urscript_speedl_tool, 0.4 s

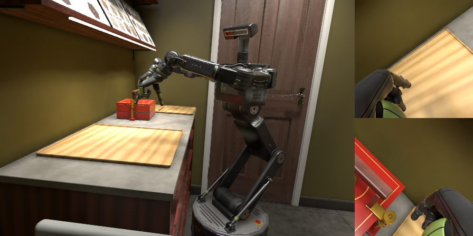R -239 163 1669, 0 100 0, -99 0 -11, 22, tips 15 21 124, 16 73 125, 6 43 74, -10 40 66, -21 39 59. L -123 157 1006, 0 100 0, 100 0 -5, 72, tips 15 12 123, 15 -106 124, 6 -44 74, -10 -40 66, -21 -39 60. Base. Camera 1196, 1 22 98, 100 -4 0

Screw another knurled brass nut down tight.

speedl(in_tool([0.066, 0.035, 0.002, 0.01, 0.00, -0.10]), a=5) # right
rq_move(195) # right
set_thumb([0.000, 0.000, 0.000]) # right
set_index([0.000, 0.000, 0.000]) # right
set_middle([0.000, 0.000, 0.000]) # right
set_ring([0.000, 0.000, 0.000]) # right
set_little([0.000, 0.000, 0.000]) # right
speedl(in_tool([0.000, 0.000, 0.000, 0.00, 0.00, 0.00]), a=5) # left
rq_move(65) # left
set_thumb([0.000, 0.000, 0.000]) # left
set_index([0.000, 0.000, 0.000]) # left
set_middle([0.000, 0.000, 0.000]) # left
set_ring([0.000, 0.000, 0.000]) # left
set_little([0.000, 0.000, 0.000]) # left
set_base([0.000, 0.000, -0.102])
